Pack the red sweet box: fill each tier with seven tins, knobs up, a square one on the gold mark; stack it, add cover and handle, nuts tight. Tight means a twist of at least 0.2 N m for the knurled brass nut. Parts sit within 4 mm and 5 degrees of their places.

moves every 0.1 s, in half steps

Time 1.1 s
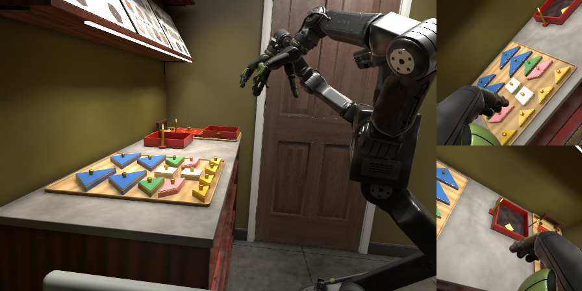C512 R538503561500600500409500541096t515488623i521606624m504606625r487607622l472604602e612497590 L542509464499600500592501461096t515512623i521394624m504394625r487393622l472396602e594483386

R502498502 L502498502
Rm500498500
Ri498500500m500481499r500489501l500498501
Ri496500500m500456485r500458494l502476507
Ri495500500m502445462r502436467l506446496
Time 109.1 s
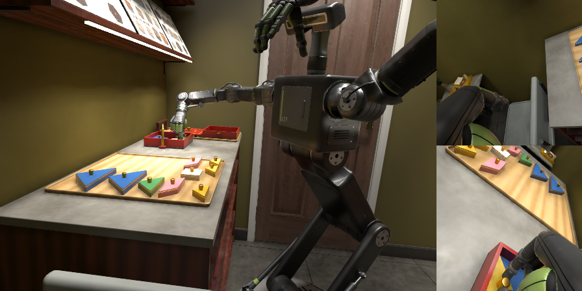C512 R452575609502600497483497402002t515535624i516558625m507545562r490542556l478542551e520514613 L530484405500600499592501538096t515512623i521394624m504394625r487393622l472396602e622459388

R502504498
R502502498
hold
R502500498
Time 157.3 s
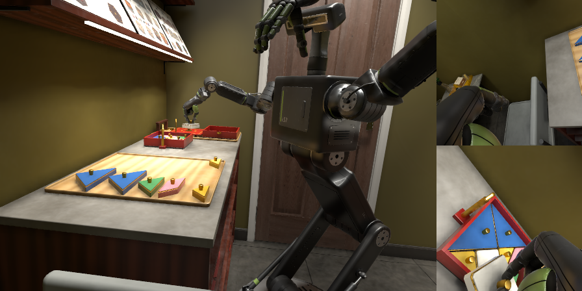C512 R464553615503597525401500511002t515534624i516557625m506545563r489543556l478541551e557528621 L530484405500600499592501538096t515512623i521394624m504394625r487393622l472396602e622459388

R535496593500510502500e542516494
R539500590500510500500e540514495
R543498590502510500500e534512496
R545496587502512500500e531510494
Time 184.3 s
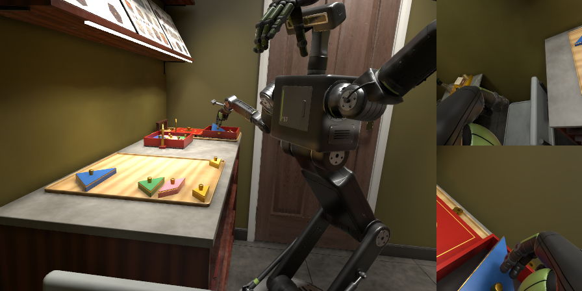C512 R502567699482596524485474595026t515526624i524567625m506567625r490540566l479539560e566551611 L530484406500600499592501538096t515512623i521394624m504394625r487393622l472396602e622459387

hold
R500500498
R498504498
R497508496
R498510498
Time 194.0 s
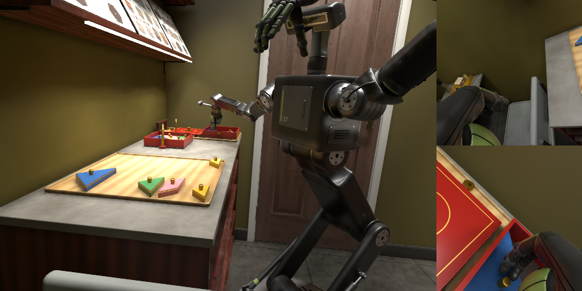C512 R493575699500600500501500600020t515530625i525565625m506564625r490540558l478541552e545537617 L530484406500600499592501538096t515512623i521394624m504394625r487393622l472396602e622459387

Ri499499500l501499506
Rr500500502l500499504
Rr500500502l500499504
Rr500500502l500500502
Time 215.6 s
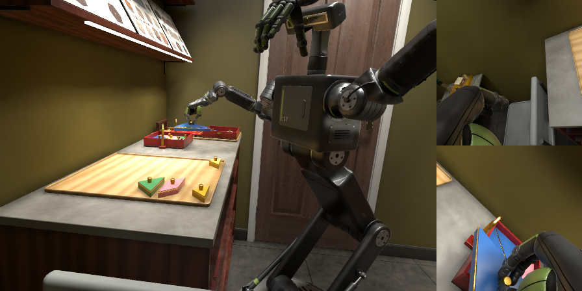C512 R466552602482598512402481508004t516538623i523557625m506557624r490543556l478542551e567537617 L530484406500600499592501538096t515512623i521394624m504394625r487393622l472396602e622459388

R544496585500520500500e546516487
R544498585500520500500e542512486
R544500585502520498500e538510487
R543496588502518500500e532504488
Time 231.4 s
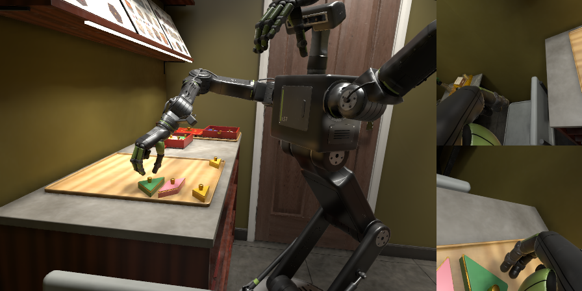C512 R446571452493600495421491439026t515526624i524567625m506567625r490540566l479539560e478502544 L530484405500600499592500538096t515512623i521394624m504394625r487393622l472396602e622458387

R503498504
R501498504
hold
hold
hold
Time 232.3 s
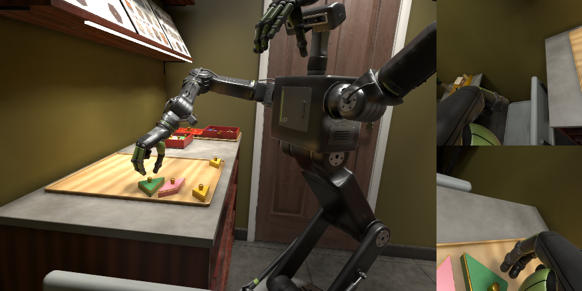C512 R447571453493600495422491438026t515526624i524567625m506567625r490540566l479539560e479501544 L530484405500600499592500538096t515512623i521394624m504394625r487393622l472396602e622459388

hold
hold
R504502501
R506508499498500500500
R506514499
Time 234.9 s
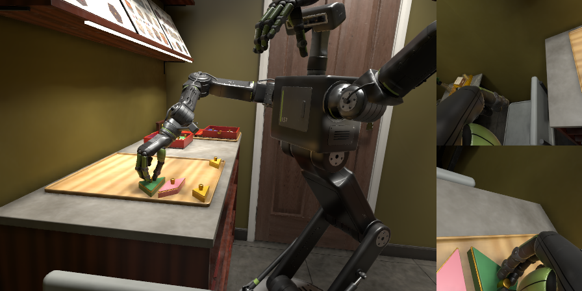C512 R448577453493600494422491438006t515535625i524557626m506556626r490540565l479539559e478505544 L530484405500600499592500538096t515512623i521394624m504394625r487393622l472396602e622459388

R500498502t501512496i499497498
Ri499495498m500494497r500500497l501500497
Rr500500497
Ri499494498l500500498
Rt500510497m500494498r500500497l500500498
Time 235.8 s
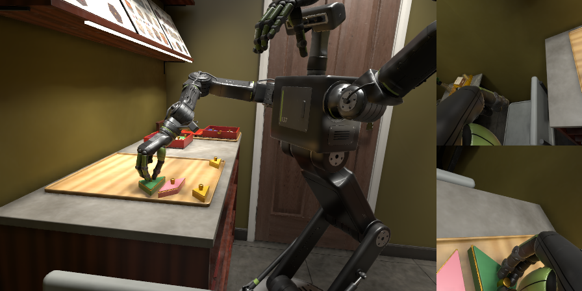C512 R448575453493600494422491438005t515536624i524557625m506556626r490540558l479540553e478504544 L530484405500600499592500538096t515512623i521394624m504394625r487393622l472396602e622459388

R499446506500502498500r500501498l500501499e506464509
R495436519500506498500t500512496i498494498m500494497e508458519
R493430542500510500500t500513496m500493497r500501499l500501499e509460539
R489430563500514500500t500515495i498493497r499501499l500501499e512462557
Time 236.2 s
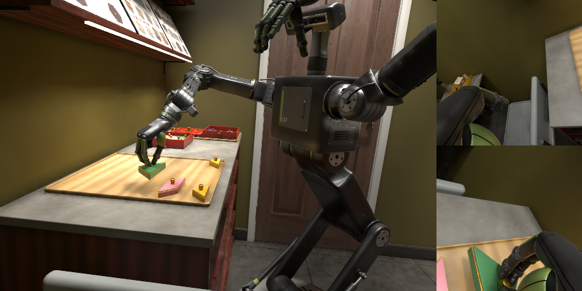C512 R447565455493600494420491441005t515536624i524557625m506556626r490541557l478541552e480496549 L530484405500600499592500538096t515512623i521394624m504394625r487393622l472396602e622459388

R486432576500516500500e516466564
R484434580500516500500r500501499e520468565
R487434582500518500500m499492496r500501499
R489438583500520500500
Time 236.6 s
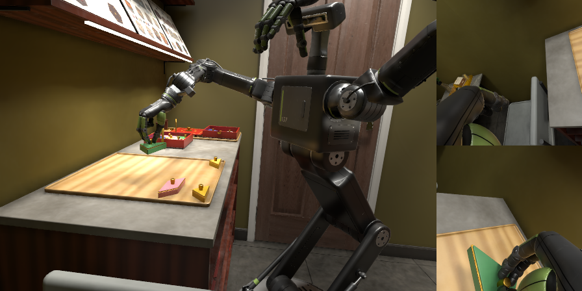C512 R443549474492600495413491452005t515537624i524556625m506556626r490542556l478542551e484489563 L530484405500600499592500538096t515512623i521394624m504394625r487393622l472396602e622459388

R489444585500520500500
R489460594502520500500
R490478601502522500500e533498567
R493492603500524498500e535504567
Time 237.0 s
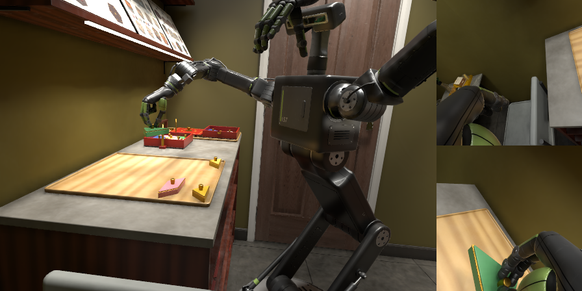C512 R441540494491600497406491467004t515537624i524556625m506555626r490543556l478542551e490488578 L530484405500600499592500538096t515512623i521394624m504394625r487393622l472396602e622459388

R495496603500524498500
R495498605502524500500
R497498604502524500500
R501498604500526500500
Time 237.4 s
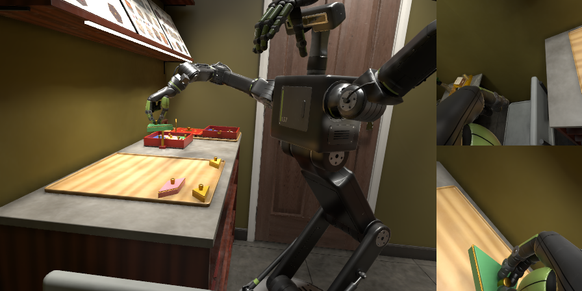C512 R439540516492600498402491484004t515537624i524556625m506555626r490543556l478542551e499493593 L530484405500600499592500538096t515512623i521394624m504394625r487393622l472396602e622459388

R505498603500526500500
R507496604502524500500e549526554
R509496604502524500500
R509496602502526500500
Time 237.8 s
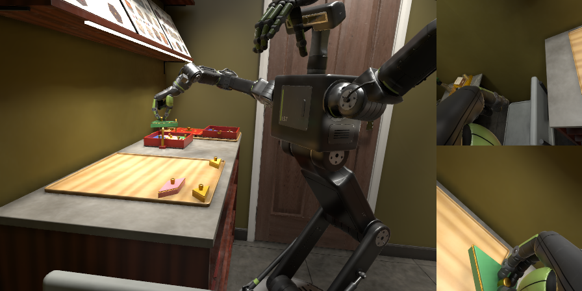C512 R440540539491600499400491503004t515537624i524556625m506555626r490543556l478542551e509499605 L530484405500600499592500538096t515512623i521394624m504394625r487393622l472396602e622458387

R510500600502526500500
R512498599500526500500
R515498601500526500500
R517498601502526500500
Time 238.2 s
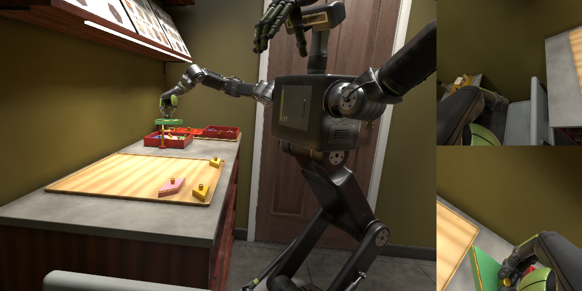C512 R443540561491600501403492522004t515537624i524556625m506555626r490543556l478542551e521508613 L530484405500600499592500538096t515512623i521394624m504394625r487393622l472396602e622458387

R520498600502526500500
R524500599502526500500e550550519
R524498597500526500500e545550514
R526498597500526500500
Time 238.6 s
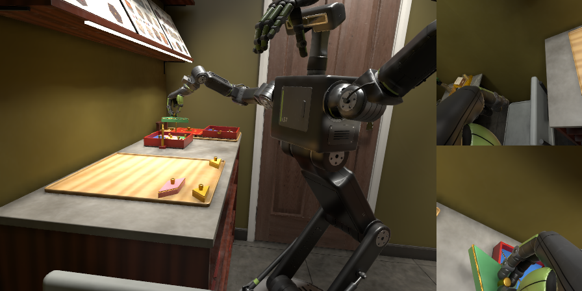C512 R447540583492600503409492541004t515537624i524556625m506555625r490543556l478542551e531519618 L530484405500600499592500538096t515512623i521394624m504394625r487393622l472396602e622459388

R528498597502526500500
R532500598502526500500
R534496595502526500500
R538498595502528500500
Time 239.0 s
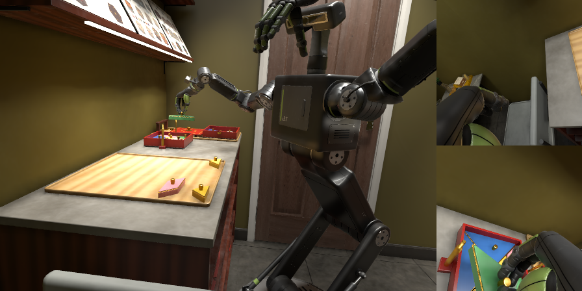C512 R454540605493600504419491557004t515537624i524556625m506555625r490543556l478542551e541527619 L530484405500600499592501538096t515512623i521394624m504394625r487393622l472396602e622458387

R540498594502528500500e533532500
R541498592500526500500
R543496590500526500500
R545496591502526498500
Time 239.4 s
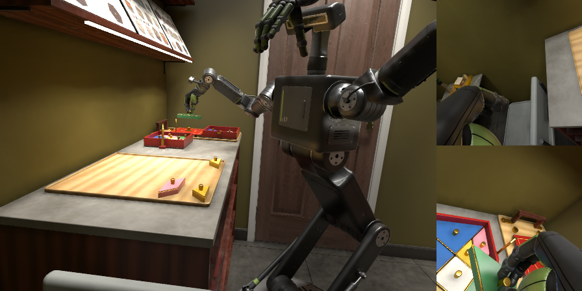C512 R463541625494600505432492573004t515537624i524556625m506555625r490543556l478542551e548533619 L530484406500600499592501538096t515512623i521394624m504394625r487393622l472396602e622459388

R547498589502526498500e526518497
R548498585502526500500t500513495i498492497m500494497e524518496
R550496584502526500500e524514498
R554496584502526500500e524510500
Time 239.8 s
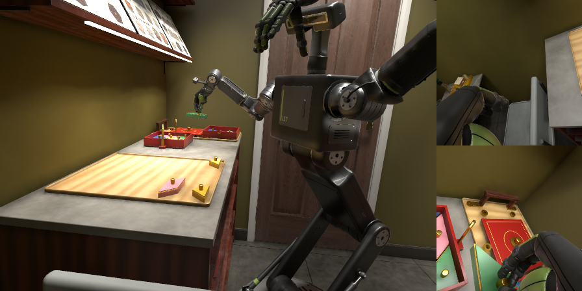C512 R474541645496600507447492584003t514537624i524557625m506554625r490543556l478542551e554536618 L530484406500600499592501538096t515512623i521394624m504394625r487393622l472396602e622459387

R556498583500524500500e522508498
R558498583500524500500e520504498
R556498583502526500500e516502499
R560498581502526500500
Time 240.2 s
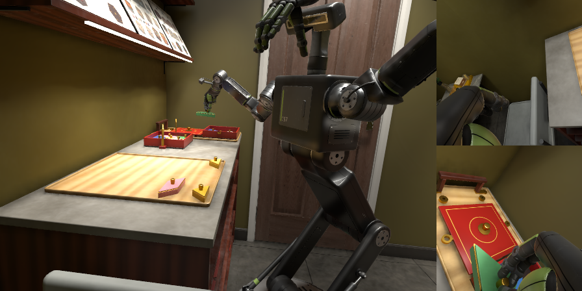C512 R485541662497600507461492592003t514537624i524557625m506554625r490543556l478542551e558537618 L530484406500600499592501538096t515512623i521394624m504394625r487393622l472396602e622459387

R561496578502524500500
R563496578502524500500
R565498577502524500500
R567498575502524500500t501513496i498491497m500495498e504492501
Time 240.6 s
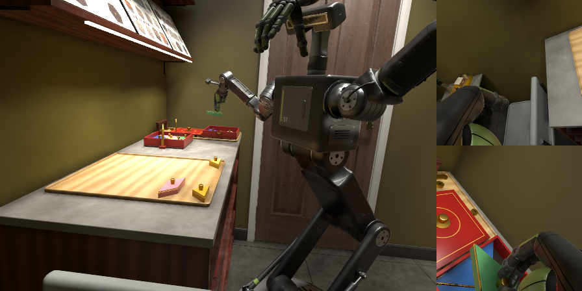C512 R500541682498600508481492598003t514538624i524557625m506554625r490543556l478542551e561535619 L530484406500600499592501538096t515512623i521394624m504394625r487393622l472396602e622459387

R568496573502524500500e500490502
R566502571502524500500e501488504
R568510569502524498500
R562528562502522500500
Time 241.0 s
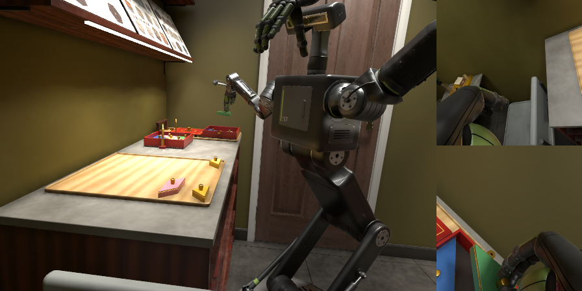C512 R516542698500600508499492600003t514538624i524557625m506554625r490543556l478542551e561533619 L530484406500600499592501538096t515512623i521394624m504394625r487393622l472396602e622459387

R555552553502518500500
R544566543502514500500
R536564532502512500500
R527554524502510500500
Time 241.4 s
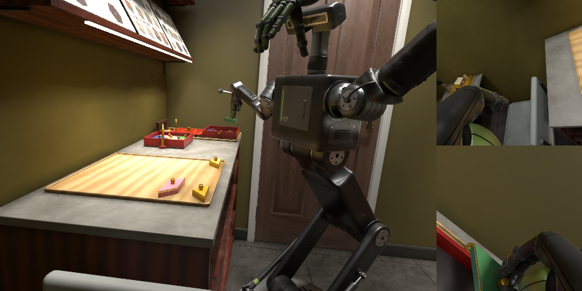C512 R526555708501600508510492599003t514538624i524557625m506554625r490543556l478542551e563535619 L530484406500600499592501538096t515512623i521394624m504394625r487393622l472396602e622459387

R519542517502506500500
R512530508t502513496i498490497
R505518503502502500500
R502508500
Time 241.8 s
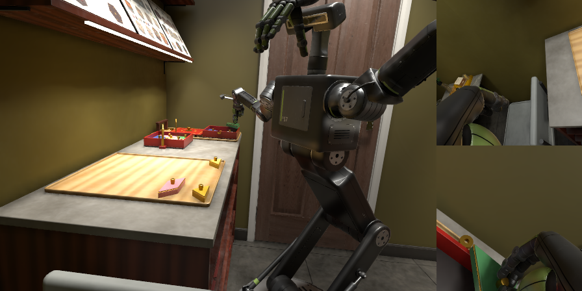C512 R530563711502600508513492599003t514538624i524557626m506554625r490543556l478542551e563537618 L530484406500600499592501538096t515512623i521394624m504394625r487393622l472396602e622459387

R500500498
hold
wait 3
R497496494
R497494492
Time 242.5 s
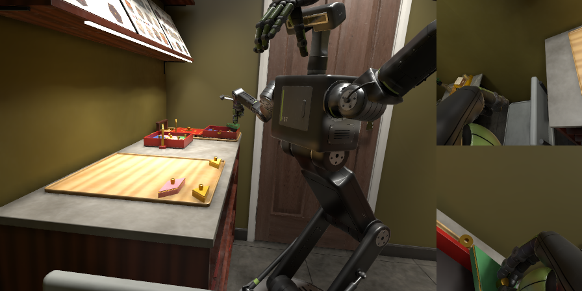C512 R529564711501600509513491599003t514537624i524557626m506554625r490543556l478542551e563537618 L530484406500600499592501538096t515512623i521394624m504394625r487393622l472396602e622459387

hold
hold
hold
Rt503513495i497490495m500496498
R497496496500498502500
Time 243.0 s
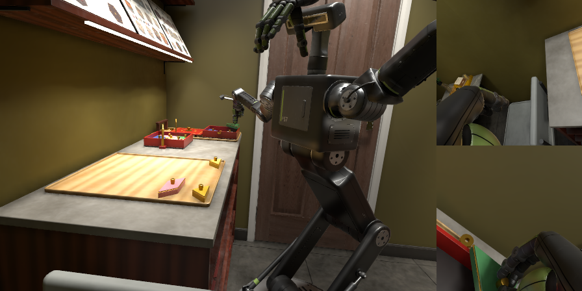C512 R529563711502600509513491599003t514537624i524557625m506554625r490543556l478542551e564537618 L530484406500600499592501538096t515512623i521394624m504394625r487393622l472396602e622459387

R497498494503494504500
R499498494505492505500
R499498494505492507500
R497498494505492507500
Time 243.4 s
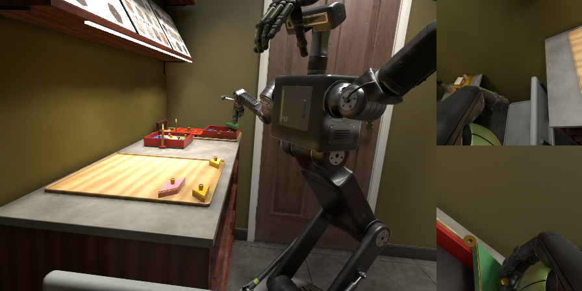C512 R529564710497599511509489599003t515537624i523557625m506554625r490543556l478542551e566540617 L530484406500600499592501538096t515512623i521394624m504394625r487393622l472396602e622459387

R497498494503492508500
R499498494503492508500
R499500494505494505500
R499504496
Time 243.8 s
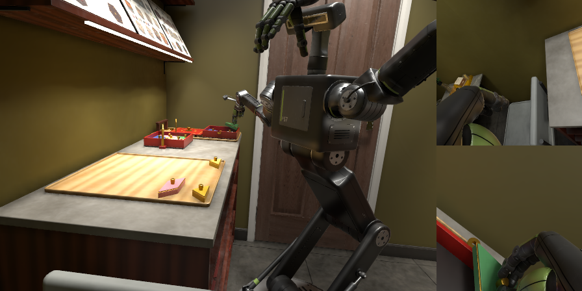C512 R529564710492599514504487599003t515537624i523557625m506554625r490543556l478542551e569543615 L530484406500600499592501538096t515512623i521394624m504394625r487393622l472396602e622459387

R497508496
R497508496
R500508498
R500508498
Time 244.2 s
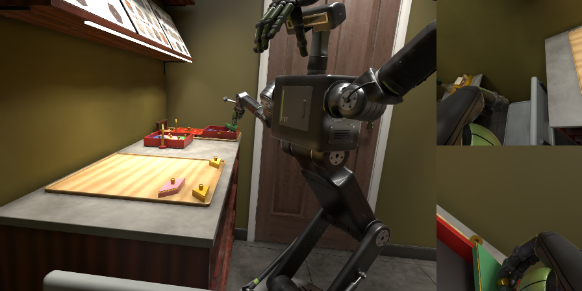C512 R528566710492599514504486599003t515537624i523557625m506554625r490543556l478542551e569544614 L530484406500600499592501538096t515512623i521394624m504394625r487393622l472396602e622459387

R499508496
R499506496
R500504498
hold
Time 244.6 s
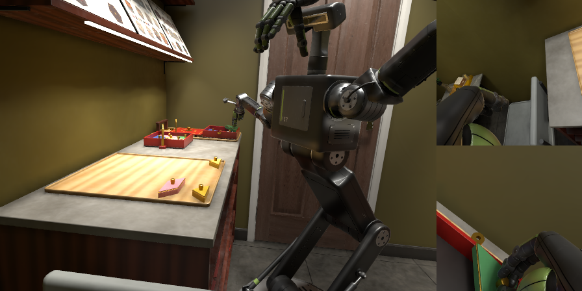C512 R528568709492599514504486599003t515537624i523557625m506554625r490543556l478542551e569545614 L530484406500600499592501538096t515512623i521394624m504394625r487393622l472396602e622459387

hold
hold
R499496496500498500500t501513496i498489496m500497499
R498498498500496498500
R498498500499494494500
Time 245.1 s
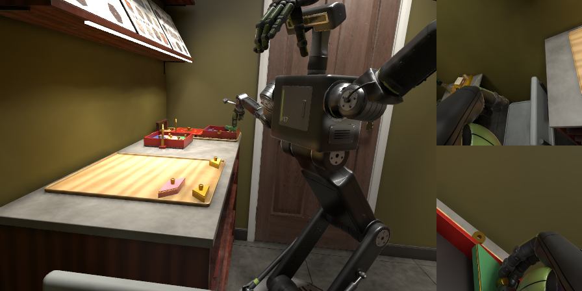C512 R528569710492599514502487599003t515538624i524558625m506554625r490543556l478542551e569545614 L530484406500600499592501538096t515512623i521394624m504394625r487393622l472396602e622459387

R498498500501492494500
R500500498501490494500
R500500498501492496500
R500498500501496496500
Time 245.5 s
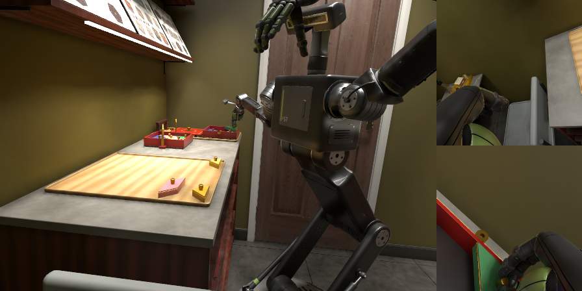C512 R529569710496599514495486599003t515538624i524558625m506554625r490543556l478542551e569544615 L530484406500600499592501538096t515512623i521394624m504394625r487393622l472396602e622459387

R500498500500498498500
hold
hold
hold
R497496496500500498500
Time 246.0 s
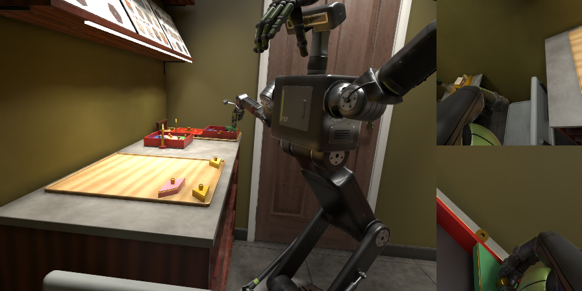C512 R529570710496599513495487599003t515538624i524558625m506554625r490543556l478542551e569543615 L530484406500600499592501538096t515512623i521394624m504394625r487393622l472396602e622459387

R498496498497498496500
R500500498
R500502498498498498500
R500506498
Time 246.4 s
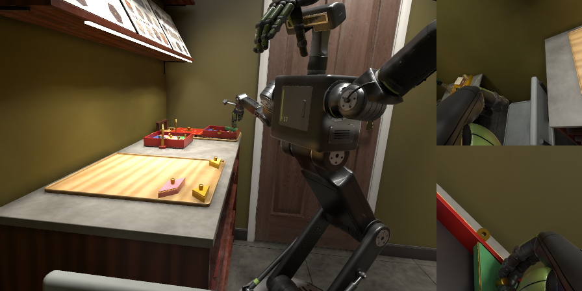C512 R529570710498599511493489599003t515538624i524558625m506554625r490543556l478542551e568542615 L530484406500600499592501538096t515512623i521394624m504394625r487393622l472396602e622459387

R500506498
R499508496
R499508496
R499508496
